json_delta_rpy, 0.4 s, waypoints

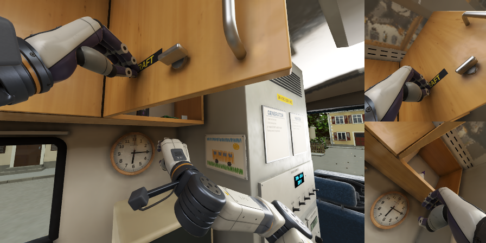R 516 -219 1575, 95 -15 -27, 27 -5 96, 26, tips 15 26 124, 21 68 125, 4 68 126, -13 68 122, -28 70 109. L 380 -90 1777, 53 -85 0, 0 0 -100, 0, tips 15 -44 124, 21 -54 125, 4 -51 125, -12 -51 122, -28 -53 109. Base. Head -33 -6. Camera 124 -48 1647, 83 -54 10, -54 -84 0

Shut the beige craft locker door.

{"right": {"position": {"x": -0.9, "y": 0.5, "z": 1.0}, "rotation": {"roll": -0.1, "pitch": 0.1, "yaw": 0.0}, "thumb": {"thumb_x": -0.2, "thumb_y": -0.4, "thumb_z": -0.3}, "middle": {"middle_x": 0.0, "middle_y": 0.6, "middle_z": -0.3}}, "left": {"position": {"x": 21.9, "y": -58.2, "z": 0.2}, "rotation": {"roll": 0.1, "pitch": 0.0, "yaw": 9.5}, "thumb": {"thumb_x": 0.9, "thumb_y": -4.3, "thumb_z": -1.7}, "index": {"index_x": -0.1, "index_y": 2.9, "index_z": -0.7}, "middle": {"middle_x": 0.1, "middle_y": 0.7, "middle_z": -0.3}, "ring": {"ring_x": 0.0, "ring_y": 0.4, "ring_z": 0.0}, "little": {"little_x": -0.4, "little_y": 0.3, "little_z": 0.0}}}
